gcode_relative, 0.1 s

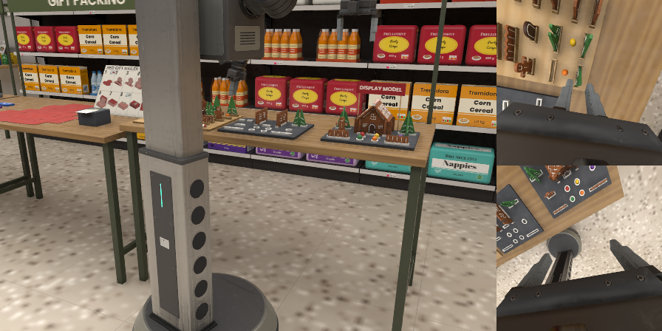R 422 -341 1248, 0 0 -100, 0 -100 0, 110. L 583 374 975, -6 24 -97, 97 26 0, 24. Base. Camera -990 -1055 1285, 73 61 -31, 64 -76 0

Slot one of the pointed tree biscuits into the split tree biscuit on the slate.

T2 G91 G1 X0.3 Y0.3 Z-4.8
